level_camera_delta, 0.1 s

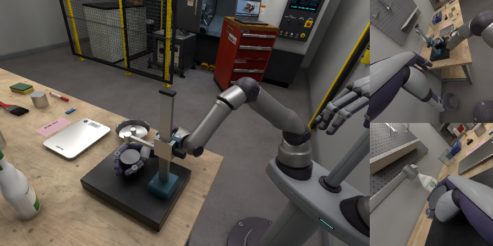R -148 484 395, -34 7 -94, -94 0 34, 14, tips 13 33 134, 24 68 135, 5 59 135, -14 71 133. L 411 238 375, 0 100 0, 100 0 8, 106, tips 17 12 136, 28 -115 137, 5 -116 138, -18 -116 134. Camera 1496, 6 59 80, 100 -9 0

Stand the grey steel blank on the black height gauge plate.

R499500501502500498486t506523494i500490498m500496498r500498499 L500500500
